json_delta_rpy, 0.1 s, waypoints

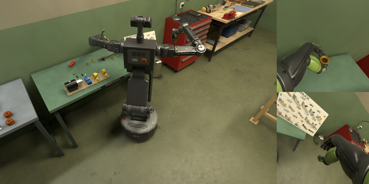R 403 -318 1153, 1 0 -100, 87 50 0, 30, tips 15 24 124, 20 70 125, 4 69 125, -13 70 121, -28 72 110. L 636 521 990, 56 -55 -63, -70 -72 0, 33, tips 15 -21 124, 24 -69 126, 6 -70 125, -10 -42 56, -22 -42 51. Base. Camera -1250 -179 1980, 70 11 -71, 15 -99 0

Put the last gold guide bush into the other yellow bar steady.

{"right": {"position": {"x": -0.5, "y": -0.3, "z": -0.1}, "rotation": {"roll": 0.0, "pitch": 0.1, "yaw": -0.2}, "grip": 0.32, "thumb": {"thumb_x": -0.1, "thumb_y": -0.3, "thumb_z": -0.1}, "index": {"index_x": -0.2, "index_y": -0.4, "index_z": -0.3}, "middle": {"middle_x": 0.0, "middle_y": 0.2, "middle_z": 0.1}, "ring": {"ring_x": 0.0, "ring_y": -0.1, "ring_z": 0.2}, "little": {"little_x": 0.4, "little_y": -0.3, "little_z": 0.1}}, "left": {"position": {"x": -0.5, "y": -0.5, "z": 0.8}, "rotation": {"roll": 0.2, "pitch": 0.2, "yaw": -0.4}, "grip": 0.20, "thumb": {"thumb_x": 2.6, "thumb_y": -23.1, "thumb_z": -6.1}, "index": {"index_x": -1.9, "index_y": 12.3, "index_z": -3.9}, "middle": {"middle_x": -0.1, "middle_y": 11.2, "middle_z": -3.8}, "ring": {"ring_x": -0.2, "ring_y": -0.2, "ring_z": -0.2}, "little": {"little_x": 0.4, "little_y": 0.0, "little_z": -0.1}}, "base": {"forward": -84.4, "left": 46.5, "turn_left": 13.3}}
